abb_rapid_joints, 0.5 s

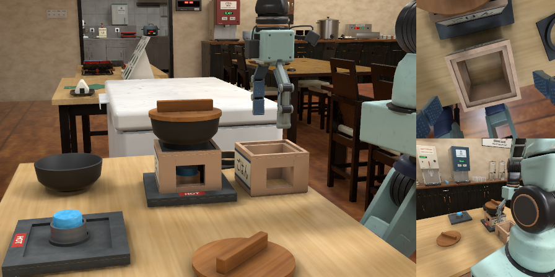R joints 13 5 -27 139 4 36 -32, 260 -187 140, 0 0 -100, -18 -98 0, 138. Torso joints 310. Base. Camera 773 691 332, -38 -90 -22, -92 39 -1
MoveAbsJ [12.6,4.9,-27.1,139.3,3.5,36.5,-32.1], vmax, fine, tool0;
g_MoveTo 137.7;
Set_torso [310.2];
Set_base [0.0,0.0,0.0];

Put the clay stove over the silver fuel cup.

MoveAbsJ [15.0,11.6,-25.1,141.6,10.4,28.0,-37.9], vmax, fine, tool0;
Set_base [-0.1,-0.1,0.0];
